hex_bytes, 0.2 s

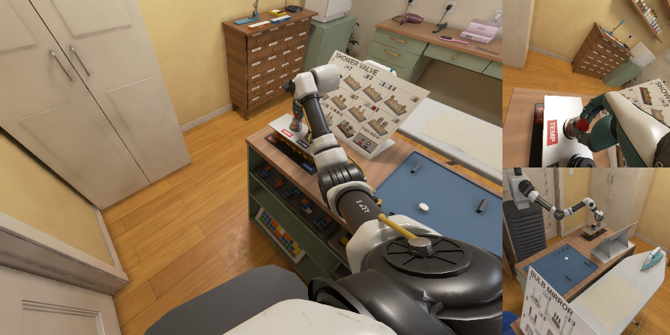R 185 489 668, 0 100 0, -8 0 100, 20, tips 16 28 125, 24 64 125, 6 63 126, -10 43 56, -22 42 51. Base. Head -25 50. Camera 642, 0 77 63, 100 0 0

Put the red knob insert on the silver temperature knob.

7FC800814800800800F1A800800800800800800800800800800800800800800800800800800800800
